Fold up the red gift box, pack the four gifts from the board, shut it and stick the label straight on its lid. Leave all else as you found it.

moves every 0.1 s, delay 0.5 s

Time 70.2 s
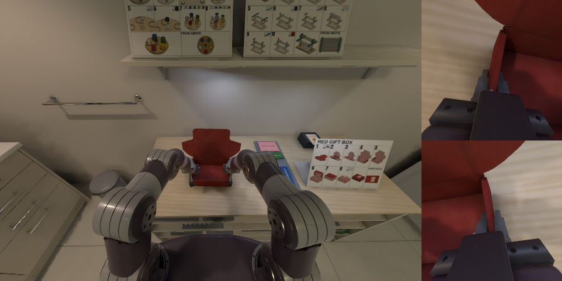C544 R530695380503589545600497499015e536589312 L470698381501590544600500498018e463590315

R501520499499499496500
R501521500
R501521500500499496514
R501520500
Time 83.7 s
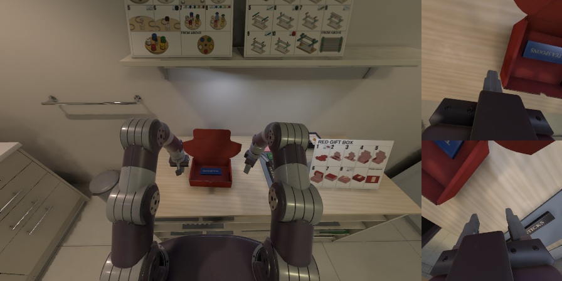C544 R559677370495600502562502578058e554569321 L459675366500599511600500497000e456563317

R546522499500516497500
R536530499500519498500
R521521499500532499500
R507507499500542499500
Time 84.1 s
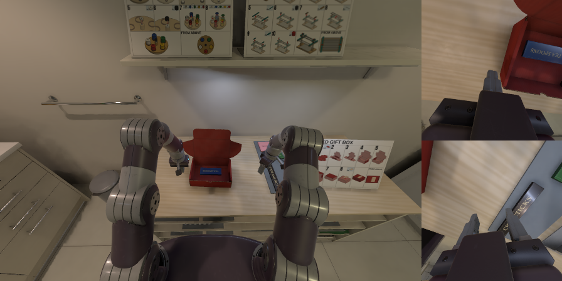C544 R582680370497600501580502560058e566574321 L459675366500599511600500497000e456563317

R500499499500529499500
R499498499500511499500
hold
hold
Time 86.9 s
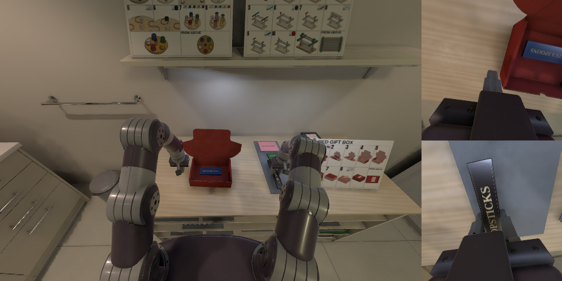C544 R600692372500600499600500502035e578588324 L459675366500599510600500497000e456563317

R456493493500481501500
R455495493500481501500
R454496493500482500500
R454496494499482500500
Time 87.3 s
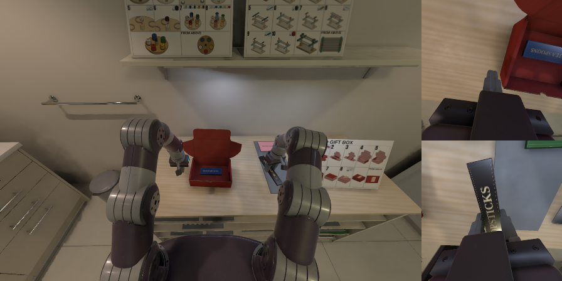C544 R588680371501600500596499526035e570576321 L459675366500599511600500497000e456563317

R454496493499482501500
R455497494500481501500
R455498494500481501500
R455498495500482501500
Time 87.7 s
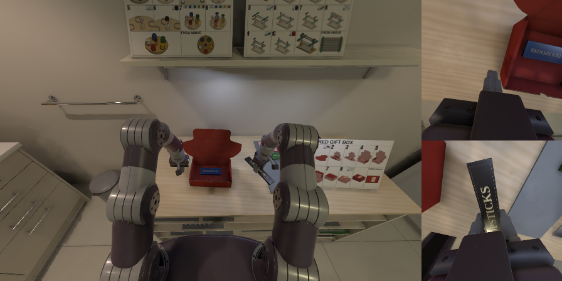C544 R567676368501600500584499554035e559570320 L459675366500599510600500497000e456563317

R454499495500482500500
R454500496500482500500
R455501497500481501500
R455501498500481501500
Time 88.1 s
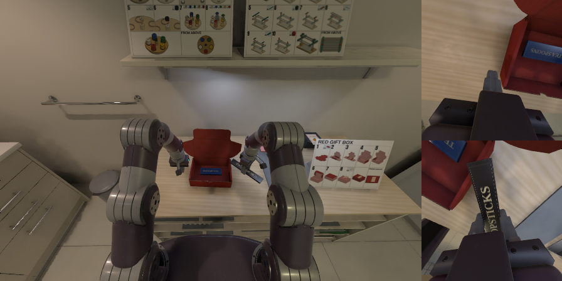C544 R550675366501600500568499573035e548567318 L459675366500599510600500497000e456563317

R455501499500482501500
R455502499500482501500
R455501499500482501500
R458501499500483500500
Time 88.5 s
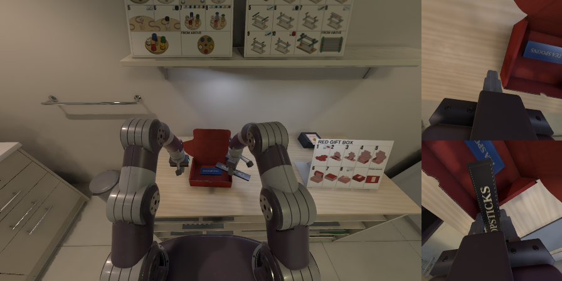C544 R528675365501600500543499590035e537566317 L459675366500599511600500497000e456563317

R474501498500489500500
R491500499
hold
hold
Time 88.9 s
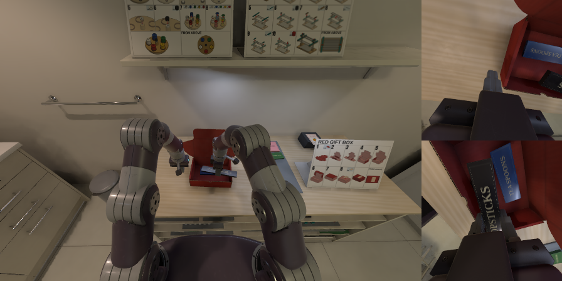C544 R511676365501600500520500598035e527569317 L459675366500599511600500497000e456563317

hold
R500499499
R500510499
R499529499
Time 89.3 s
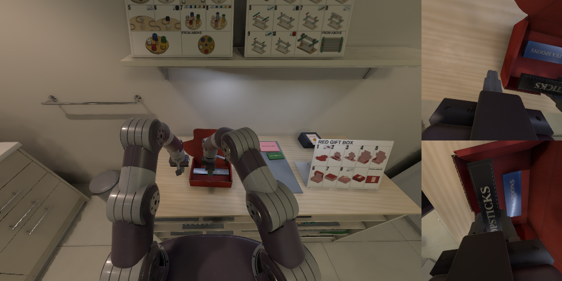C544 R500677364501600500504500600035e520572317 L459675366500599511600500497000e457563317

R499542500501500501500
R499546499
R499539498
R500525498
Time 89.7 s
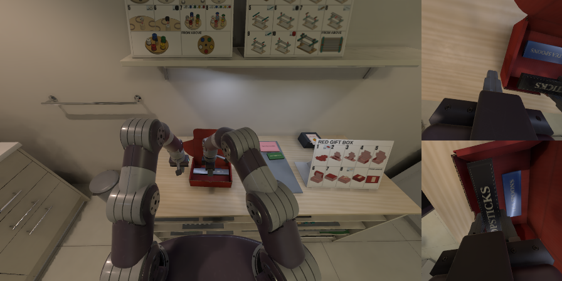C544 R499677365501600500504500600035e520572317 L459675366500599511600500497000e456563317

R501512498501500500515
R501504499500500500510
hold
hold
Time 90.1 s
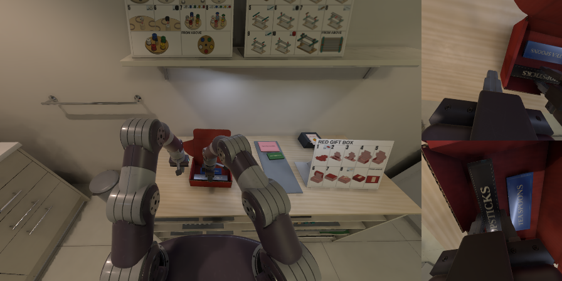C544 R499695364501600500504500600035e518583322 L459675366500599511600500497000e456563317

R500498499
R500497499
R501485499
R501465500
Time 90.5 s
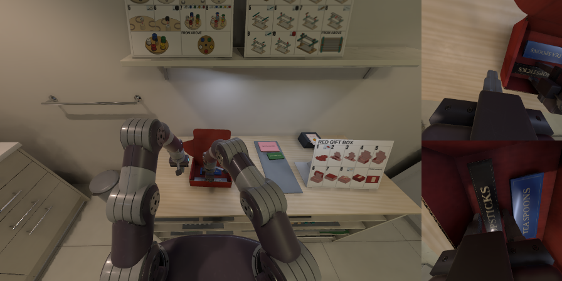C544 R499700364500600500504500600046e517588324 L459675366500599511600500497000e456563317

R500450499
R500445499
R501458498
R501480499
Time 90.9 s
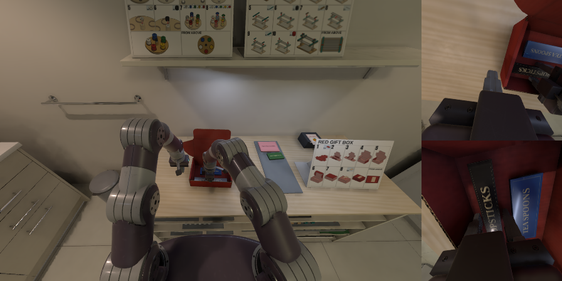C544 R499699364500600500504500600045e517588324 L459675366500599511600500497000e456563317

hold
hold
hold
B500497500
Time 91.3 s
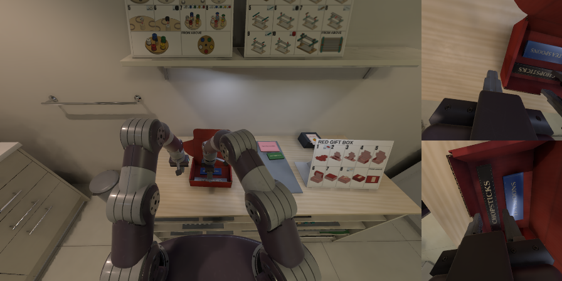C544 R499679365500600501504499600045e519575319 L459675366500599510600500497000e456563317

B500490500
B501479500
B501468499
B501458499
